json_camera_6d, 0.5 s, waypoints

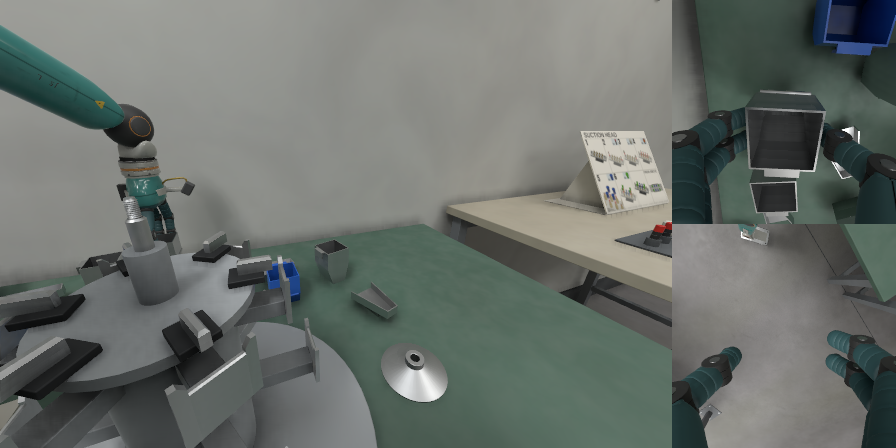R 449 -13 -148, 0 94 35, 26 -34 90, 76, tips 0 -47 145, 12 46 147, -12 46 146. L -373 44 514, -2 93 37, 38 34 -86, 51, tips 0 34 145, 12 -34 146, -12 -34 146. Base. Head 30 21. Camera 323, 0 -93 -36
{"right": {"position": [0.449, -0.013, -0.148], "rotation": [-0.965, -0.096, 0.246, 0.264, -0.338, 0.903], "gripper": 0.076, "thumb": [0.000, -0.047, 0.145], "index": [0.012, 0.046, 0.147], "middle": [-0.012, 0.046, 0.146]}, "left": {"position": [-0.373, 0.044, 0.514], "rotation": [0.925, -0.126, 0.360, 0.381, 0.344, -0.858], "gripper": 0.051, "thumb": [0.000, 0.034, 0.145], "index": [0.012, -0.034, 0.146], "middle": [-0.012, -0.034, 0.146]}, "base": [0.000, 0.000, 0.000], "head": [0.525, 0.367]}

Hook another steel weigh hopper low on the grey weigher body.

{"right": {"position": [0.449, -0.013, -0.148], "rotation": [-0.965, -0.096, 0.246, 0.264, -0.338, 0.903], "gripper": 0.076, "thumb": [0.000, -0.047, 0.145], "index": [0.012, 0.046, 0.147], "middle": [-0.012, 0.046, 0.146]}, "left": {"position": [-0.309, -0.023, 0.462], "rotation": [0.925, -0.125, 0.359, 0.380, 0.343, -0.859], "gripper": 0.036, "thumb": [0.000, 0.016, 0.141], "index": [0.012, -0.019, 0.143], "middle": [-0.012, -0.019, 0.143]}, "base": [0.000, 0.000, 0.000], "head": [0.525, 0.367]}
